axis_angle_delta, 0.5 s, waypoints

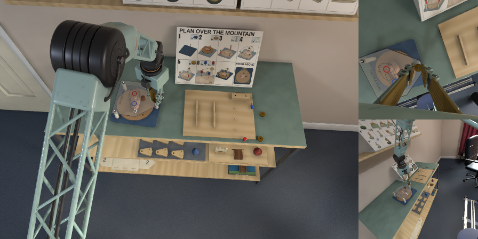R 893 -148 916, 0 0 -100, -52 -85 0, 25. Base. Camera 219 -289 2021, 46 2 -89, 6 -100 1

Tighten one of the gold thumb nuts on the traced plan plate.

position: 0.0 -0.1 0.0; rotation: -0.01 0.00 -1.00 46.7; gripper: 1.5
base: 0.0 0.0 0.0
